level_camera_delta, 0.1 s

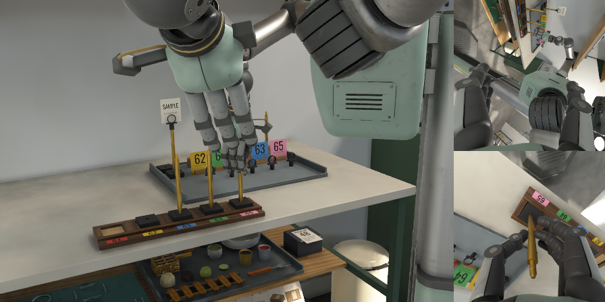R 26 391 1248, 0 100 0, -47 0 -88, 7, tips 0 -10 145, 23 22 146, 0 15 145, -23 22 147. L -5 77 590, 17 47 86, -9 -87 49, 126, tips 0 76 145, 23 -74 147, 0 -74 147, -23 -74 147. Base. Camera 527, -1 27 96, 100 3 0

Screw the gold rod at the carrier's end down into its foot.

R500503499500500500493t500509495i500500500m500490496r500500500 L500500500i500500500m500500500r500500500 B500500500
